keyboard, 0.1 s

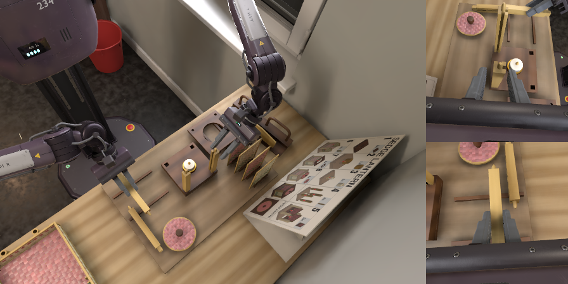R -187 879 285, 45 74 -50, -75 1 -66, 17. L 74 778 376, -54 72 -44, -64 -1 76, 32. Base. Camera 943, 6 89 46, 100 -7 0

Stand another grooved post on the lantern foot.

R> d6 r16 s4 k1 q2 l3 x17 L> d3 r19 w2 i2 q2 j2 z6
